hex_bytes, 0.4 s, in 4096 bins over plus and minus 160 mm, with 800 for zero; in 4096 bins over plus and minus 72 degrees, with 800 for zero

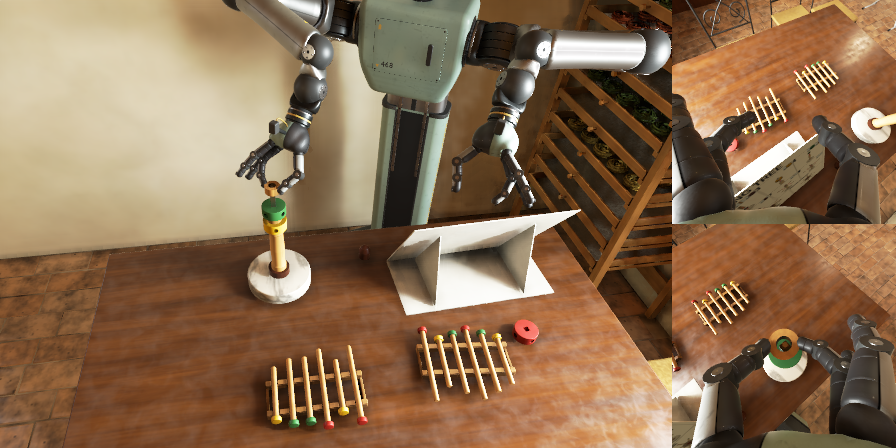R -129 705 889, -35 73 -58, -88 -5 47, 27, tips 0 -23 144, 23 78 145, 0 21 146, -23 78 145. L 305 634 788, -33 67 -66, -90 0 44, 66, tips 0 43 145, 23 -103 129, 0 -41 147, -23 -102 129. Base. Camera 1036, 1 68 73, 100 -2 0

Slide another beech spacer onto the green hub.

7D27FC82B800800800E728008008008008008008008008008008008008008008008008008007A0800800800800800800800800800800800800800800800
